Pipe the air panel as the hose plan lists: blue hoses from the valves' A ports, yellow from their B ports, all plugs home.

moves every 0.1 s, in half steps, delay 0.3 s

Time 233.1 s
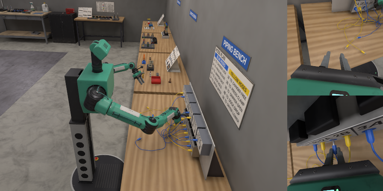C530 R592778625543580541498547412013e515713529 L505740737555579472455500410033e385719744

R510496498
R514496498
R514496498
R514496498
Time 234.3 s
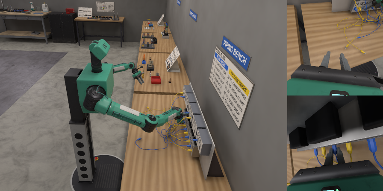C530 R596778625542581541498546411013e515713532 L505740738555579472455500410033e385719744

hold
R498498498500500500500
hold
hold
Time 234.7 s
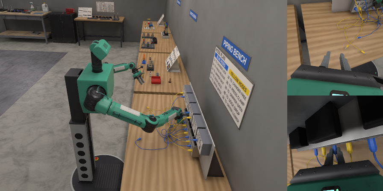C530 R596778625542581541498546411013e515713532 L506740737555579472455500410033e385719744

hold
R498498498500500500520
hold
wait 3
R490492498502500498500
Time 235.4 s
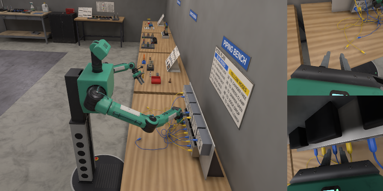C530 R596778625542581541498546411033e515713532 L505740737555579472455500410033e385719744

R478482498
R460472499
R442460499
R436440495498498500500
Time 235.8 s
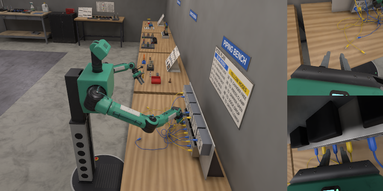C530 R594776625543580541498547412033e515713530 L505740737555579472455500411033e385719744

R438416491498496502500e507460454
R446394487496492502500e511442456
R454384485494490504500e511438464
R452386479492486506500e509436466
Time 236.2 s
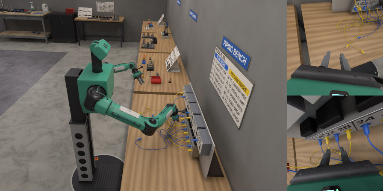C530 R582764624543580541499546411033e515709520 L505740737555579472455500411033e385719744

R442400473490484506500e505440464
R423444463486478508500e497458458
R405502452482474510500e487484452
R395542444480470510500e481502450
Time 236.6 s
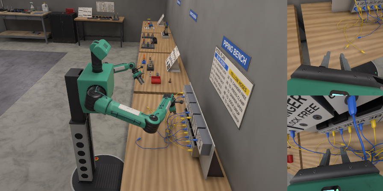C530 R570740619535584540507540409033e517695511 L505740737555579472455500411033e385719744

R393552442480470510500e479506452
R391556442480470510500e479508456
R393556444480470508500e479508460
R395560446478472508500e481512466
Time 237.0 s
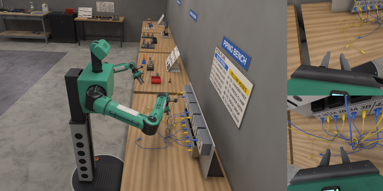C530 R551747609524591535522530407033e513694500 L505740737555579472455500411033e385719744

R395560446478472506500e484510474
R397560446478474506500e486510478
R399556444478474504500e486512480
R405552448480476504500e488514484
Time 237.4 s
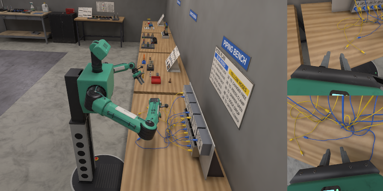C530 R529759597513596524540517410033e509696492 L505740737555579472455500411033e385719744

R415544451482478502500e490510488
R429536459484482502500
R443532467488486500500
R458530477492490500500
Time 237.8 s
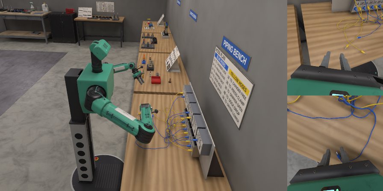C530 R510770586508599512555506417033e506698488 L505740737555579472455500411033e385719744

R472526484494494500500
R486516492
hold
R498500498
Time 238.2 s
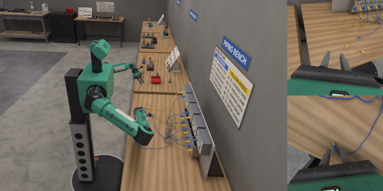C530 R501777581507600506561500421033e505702488 L505740737555579472455500410033e385719744

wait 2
R496506498500496500500
R494518496500490500500
R490532496500486500500
R490542494500482500500
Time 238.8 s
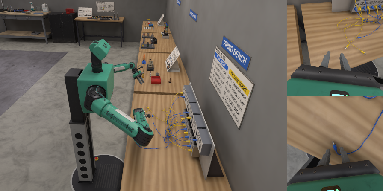C530 R501778581507600505562500421033e505702488 L505740737555579472455500411033e385719744

R490546494500482500500
R492540496500488500500
R494532498500494500500e500510506
R496524498
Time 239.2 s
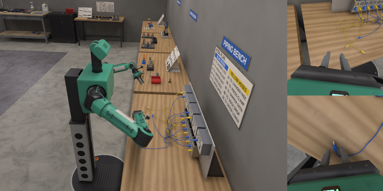C530 R499785580506600506570500429033e504706488 L505740737555579472455500410033e385719744

R498514498500498500500
R498506498
hold
hold
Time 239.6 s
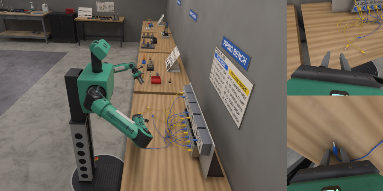C530 R498792580506600506573500432033e503708489 L505740737555579472455500411033e385718744

R498504498500500500467
hold
hold
hold
R500500498
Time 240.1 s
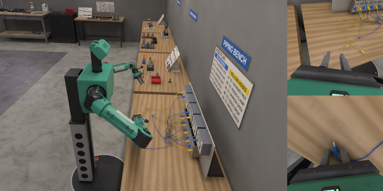C530 R498792580505600506574500432024e503708489 L505740737555579472455500410033e385718744

R498486496
R496466492
R494442490
R498426484500504500500
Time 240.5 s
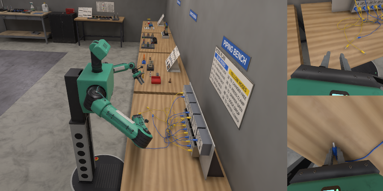C530 R498792580505600506574500432014e503707489 L505740737555579472455500410033e385718744

R524418476500512500500e497446466
R553420463500520500500e493434462
R579428457500528500500
R593438452500532500500
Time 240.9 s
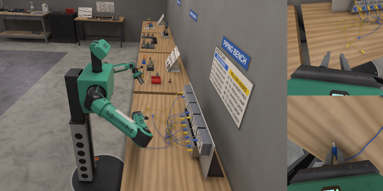C530 R499777577506600506571500429014e503699484 L505740737555579472455500411033e385719744

R597442450500534500500
R597442450500534500500
R597440450500534500500
R597442452500532498500e496462490
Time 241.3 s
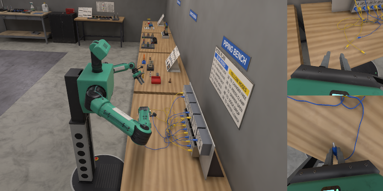C530 R516765569506600505556500417014e500688475 L505740737555579472455500411033e385719744

R599440450498532498500
R597440450498534500500
R597440450500534500500
R597444450500532498500
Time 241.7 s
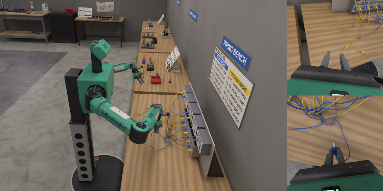C530 R537752559508600503534500406014e498680472 L505740737555579472455500410033e385719744

R597446452500532498500e516476518
R595454458500528498500e524476526
R592472470500520498500e531488535
R586492483500510498500e533498541
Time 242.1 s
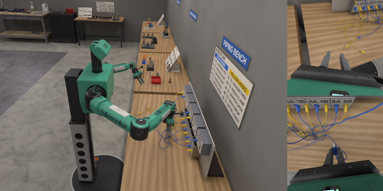C530 R558740549508600501511500401014e500676474 L505740737555579472455500410033e385719744

R574506491
R560512495
R542512497
R526508498
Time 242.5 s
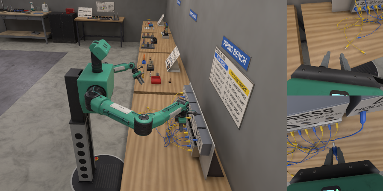C530 R578735544508600500498501400014e506674482 L505740737555579472455500410033e385719744

R512504498
R502500498
hold
hold
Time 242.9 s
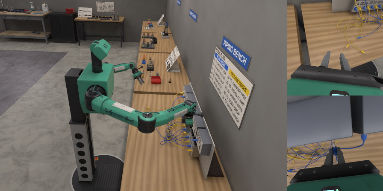C530 R587738544508600500498500400014e509676486 L505740737555579472455500410033e385719744

hold
R500498496
R504498496
R506498498
R508498498
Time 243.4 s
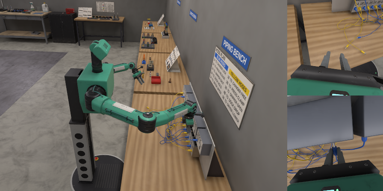C530 R587738543508600500498500400014e509676486 L505740737555579472455500410033e385719744

R510498498
R510498498
R508498500
R508498500
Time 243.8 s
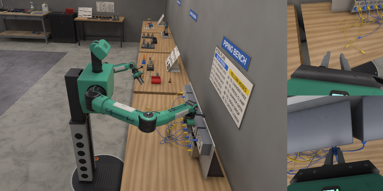C530 R589738543508600500498500400014e510676488 L505740737555579472455500410033e385719744

R508498498
R508498496
R508498496
R510498496
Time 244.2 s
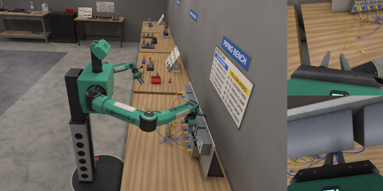C530 R592738543508600500498500400014e511676490 L505740737555579472455500411033e385719744

R512498496
R512498496
R514498496
R516498496500502498500
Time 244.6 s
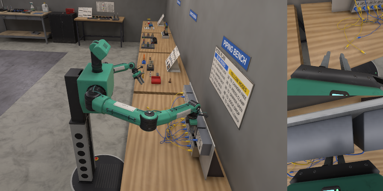C530 R593738543508600500498500400014e512676492 L505740737555579472455500410033e385719744

R518498496
R516498496
R500500498500500500500
R500498496500500498500
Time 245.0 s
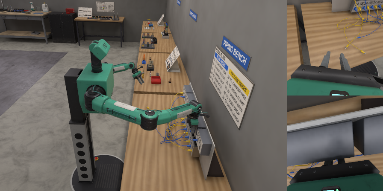C530 R595738543507600500498500400014e513677494 L505740737555579472455500411033e385718744

hold
hold
hold
hold
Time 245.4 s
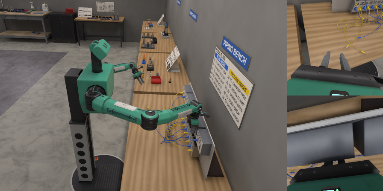C530 R595738543507600500498500400014e513677493 L506740737555579472455500411033e385718744

R498498498500500500500
hold
hold
hold
R498498498500500500520 L498498498500500500467
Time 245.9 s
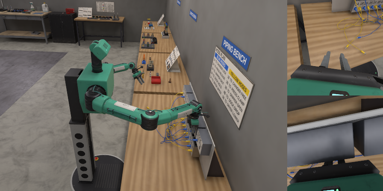C530 R595738543507600500498500400014e513677493 L506740737555579472455500410033e385719744

hold
hold
hold
hold
Le508518494
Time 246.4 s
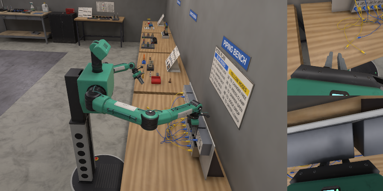C530 R595738543506600500498500400034e513677493 L506740737555579472455500410000e385719744

Le516540484
Le522554478
Le526558474
Le530558471
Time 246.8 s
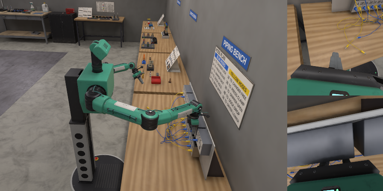C530 R595737543506600500498500400034e513677493 L505740737555579472455500410000e386723742

Le534556471
Le535556469
R496498498 L498498496e537550469
R486490498500500496500 L504500484502504502500e532530485
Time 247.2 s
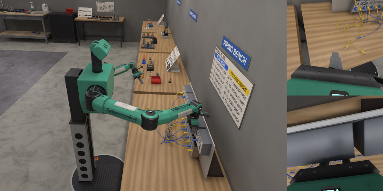C530 R595738543506600500498500400034e513677493 L505740737555579472455500410000e392735735

R472482498 L513506470502510504500e526506506
R454470497 L523510452504518506500
R438464493 L535514435506524508500
R424470473500496496500 L547518415508530510500
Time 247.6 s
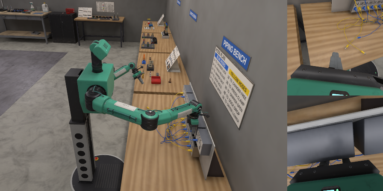C530 R593737544508600500498500400034e511676490 L507741735554579472454500411000e398742732

R415482451500492490500 L552520399508536510500
R413496432502490488500e418496403 L556520391510538510500
R413504420502488486500e406500404 L558520389512540510500e613468534
R415508415502486484500e396506408 L558520391512540510500e624480516
